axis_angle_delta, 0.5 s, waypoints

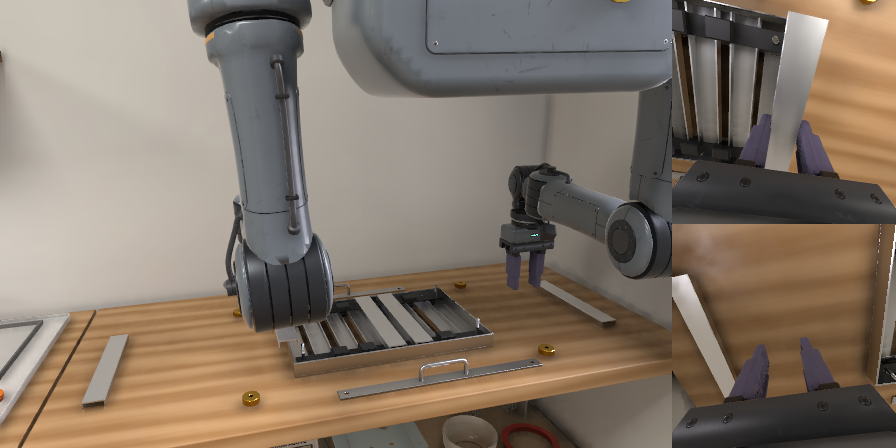R 391 -299 70, 0 -1 -100, -4 100 -1, 40. L 367 212 71, 0 0 -100, -5 100 0, 33. Base. Camera -473 260 458, 95 -18 -26, -19 -98 -3

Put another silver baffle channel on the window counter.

right position: -0.9 20.5 0.1; rotation: 0.72 0.00 0.69 0.7
left position: -0.8 20.5 -0.9; rotation: 1.00 -0.07 -0.03 0.3; gripper: 2.4
base: 0.0 0.0 0.0
